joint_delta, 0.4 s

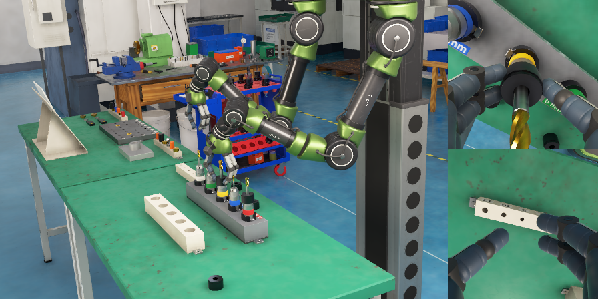R joints 31 11 127 -25 -104 -154, 424 -475 201, 0 0 -100, -34 94 0, 26, tips 0 -22 145, 12 21 147, -12 21 146. L joints -27 18 102 21 -85 152, 535 -55 132, 0 0 -100, 50 -87 0, 32, tips 0 25 146, 12 -24 146, -12 -25 146. Torso joints 666. Base. Camera 1300 1588 781, -41 -86 -29, -89 45 -6

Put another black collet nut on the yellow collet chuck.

R500500500500500500501i500500500m500500500 L499514518499469512510t500506500i500495500m500494500 B500500500
